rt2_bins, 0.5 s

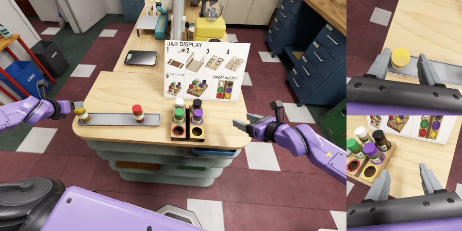R 531 -156 153, 61 53 -59, 65 -76 0, 60. L 426 568 137, 68 21 -71, 30 -96 1, 57. Base. Camera 120 20 660, 57 16 -81, 27 -96 0

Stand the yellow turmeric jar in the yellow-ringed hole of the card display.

0 128 128 128 128 128 128 91 130 129 122 128 128 128 101 128 128 128
